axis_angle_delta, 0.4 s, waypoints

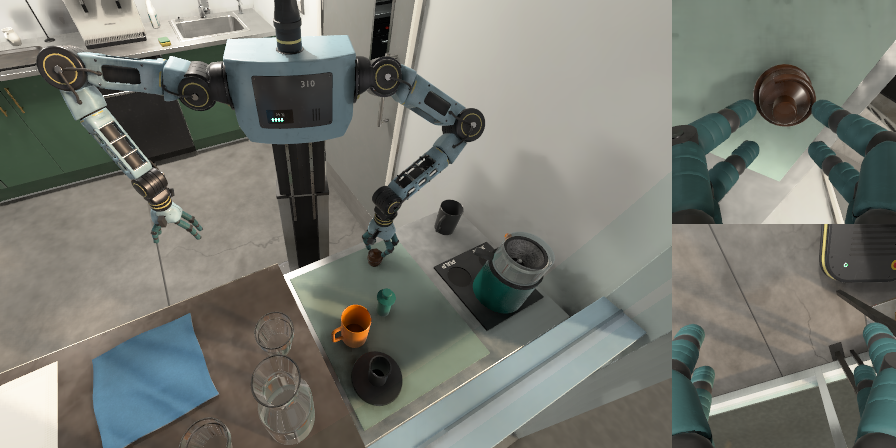R 168 -418 134, 0 0 -100, 0 100 0, 112, tips 19 -66 131, 19 66 131, -19 66 131, -19 -66 131. L 255 242 73, 0 0 -100, -64 -77 0, 39, tips 19 28 131, 19 -28 131, -19 -28 131, -19 28 131. Base. Camera 916 -1 965, -66 9 -75, 13 99 1

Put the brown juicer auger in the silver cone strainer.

right position: 0.0 0.0 0.0; thumb: 0.0 0.0 0.0; index: 0.0 0.0 0.0; middle: 0.0 0.0 0.0; ring: 0.0 0.0 0.0
left position: 0.0 0.1 0.0; gripper: 4.0; thumb: 0.0 0.0 0.0; index: 0.0 0.0 0.0; middle: 0.0 0.0 0.0; ring: 0.0 0.0 0.0
base: 0.0 0.0 0.0
